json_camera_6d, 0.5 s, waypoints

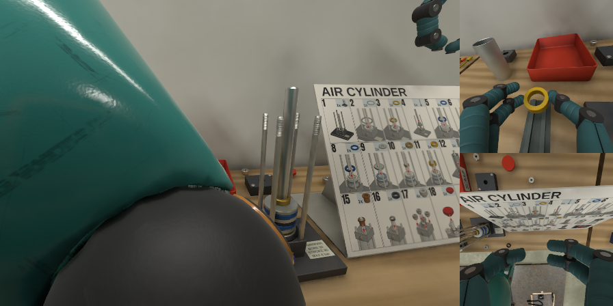R 324 -151 261, 0 95 30, 99 -5 15, 29, tips 0 -24 129, 12 22 130, -12 22 130. L -90 96 274, -32 20 92, 94 14 30, 38, tips 0 25 146, 12 -34 147, -12 -24 149. Base. Head -9 17. Camera 239, 0 -96 -30
{"right": {"position": [0.324, -0.151, 0.261], "rotation": [-0.154, -0.293, 0.944, 0.988, -0.047, 0.146], "gripper": 0.029, "thumb": [0.000, -0.024, 0.129], "index": [0.012, 0.022, 0.130], "middle": [-0.012, 0.022, 0.130]}, "left": {"position": [-0.090, 0.096, 0.274], "rotation": [0.071, -0.968, 0.239, 0.943, 0.143, 0.300], "gripper": 0.038, "thumb": [0.000, 0.025, 0.146], "index": [0.012, -0.034, 0.147], "middle": [-0.012, -0.024, 0.149]}, "base": [0.000, 0.000, 0.000], "head": [-0.151, 0.300]}

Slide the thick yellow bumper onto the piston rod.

{"right": {"position": [0.324, -0.151, 0.261], "rotation": [-0.154, -0.293, 0.944, 0.988, -0.047, 0.146], "gripper": 0.029, "thumb": [0.000, -0.024, 0.129], "index": [0.012, 0.022, 0.130], "middle": [-0.012, 0.022, 0.130]}, "left": {"position": [-0.045, -0.053, 0.287], "rotation": [0.088, -0.968, 0.236, 0.954, 0.150, 0.259], "gripper": 0.023, "thumb": [0.000, 0.019, 0.144], "index": [0.012, -0.034, 0.147], "middle": [-0.012, -0.015, 0.146]}, "base": [0.000, 0.000, 0.000], "head": [-0.153, 0.300]}
